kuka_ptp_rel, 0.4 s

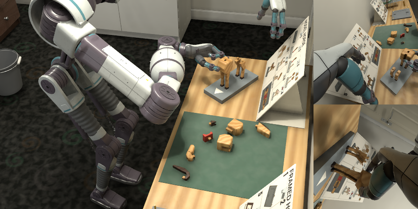R joints 88 11 -109 120 -30 -101 12, 575 156 135, 91 -40 -12, 40 91 4, 30, tips 21 24 153, 22 92 155, 9 56 78. L joints 77 57 -37 94 94 -83 -17, 715 336 249, -21 -10 -97, -66 75 6, 119, tips 21 14 152, 30 -130 154, 6 -130 154. Torso joints 467. Camera 1038 -1330 1290, -35 66 -66, 91 41 -7

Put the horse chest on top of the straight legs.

R: PTP_REL {A1 -1.50, A2 0.52, A3 1.49, A4 0.16, A5 -1.08, A6 0.80, A7 -1.66}
R: GRIP(30.4)
R: SET_thumb({thumb_x -3.6, thumb_y -26.9, thumb_z 6.0})
R: SET_index({index_x -3.6, index_y 27.8, index_z 6.1})
